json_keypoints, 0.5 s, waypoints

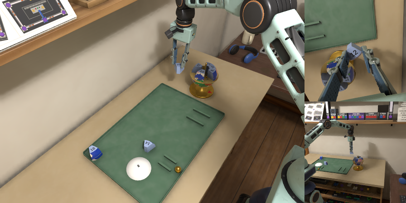R 629 -278 215, 5 2 -100, 100 8 5, 34. Base. Camera 198 425 791, 45 -53 -72, -78 -63 -3
{"arm": {"points": [622.9, -279.9, 334.7, 602.1, -280.1, 213.5, 655.8, -275.9, 216.3]}, "base": [0.0, 0.0, 0.000]}

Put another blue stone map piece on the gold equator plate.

{"arm": {"points": [583.8, -404.5, 338.0, 566.8, -410.9, 217.2, 608.7, -393.0, 219.0]}, "base": [0.1, 0.0, 0.001]}
